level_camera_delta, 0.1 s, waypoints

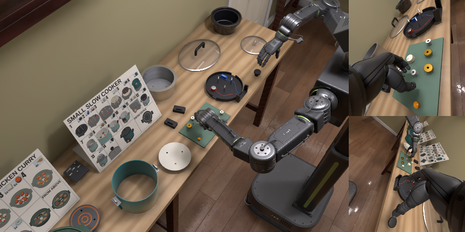R 460 1199 1239, 0 100 0, -83 0 -56, 81, tips 13 -10 103, 18 89 104, 3 90 105, -11 90 102, -24 88 86. L 134 1340 962, 0 100 0, 14 0 -99, 34, tips 13 -16 104, 20 -62 105, 5 -63 105, -9 -33 55, -18 -33 50. Base. Camera 1399, 0 80 60, 100 0 0

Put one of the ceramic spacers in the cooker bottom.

R500500501t500500500i500500500m500500500r500500500l500500500 L505515515501501500495t500494499i500502501m500501500l501499499 B500500500
